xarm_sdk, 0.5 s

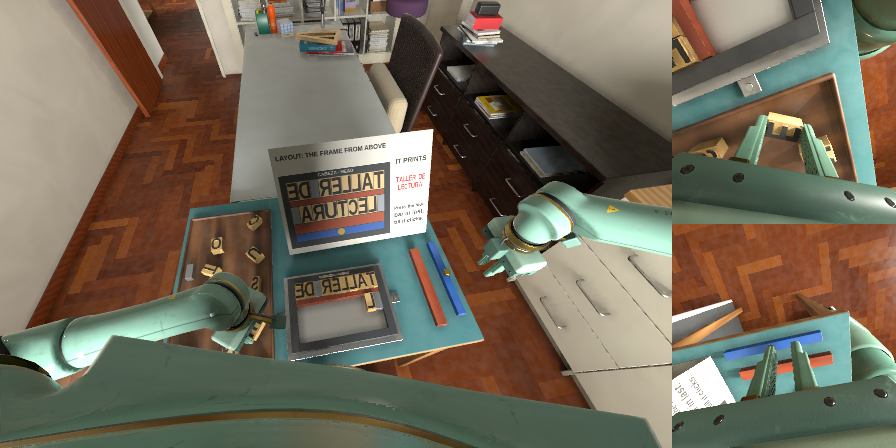R 399 -301 131, 0 0 -100, -96 -29 0, 18. L 214 214 39, 0 0 -100, -96 28 0, 41. Base. Camera 114 10 654, 56 8 -83, 13 -99 0
right.set_servo_cartesian([399.4, -300.6, 130.9, -179.9, 0.0, -72.9])
right.set_gripper_position(142)
left.set_servo_cartesian([214.4, 213.8, 38.7, -179.8, 0.1, -106.4])
left.set_gripper_position(317)
base.move(0.0, 0.0, 0.0)

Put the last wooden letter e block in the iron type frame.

right.set_servo_cartesian([399.4, -300.5, 130.9, -179.9, -0.1, -72.9])
left.set_servo_cartesian([224.2, 187.9, 77.1, -180.1, -0.1, -121.9])
left.set_gripper_position(240)
base.move(0.1, 0.1, 0.0)
